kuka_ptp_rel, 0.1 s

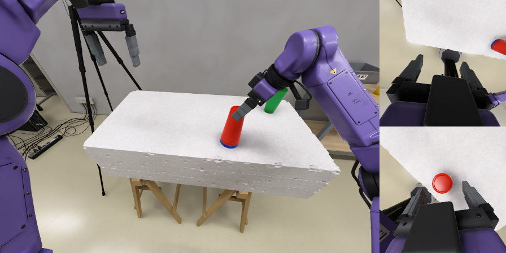R joints 93 37 126 92 47 129 135, 535 -126 1215, 24 35 -91, 82 -57 0, 94. L joints 154 1 -2 43 122 144 121, 525 262 1357, 0 0 -100, 0 -100 0, 94. Torso joints 755. Camera 134 10 1478, 74 9 -67, 12 -99 0

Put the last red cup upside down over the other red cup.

R: PTP_REL {A1 2.33, A2 0.38, A3 -0.50, A4 -1.10, A5 0.45, A6 1.76, A7 -1.42}
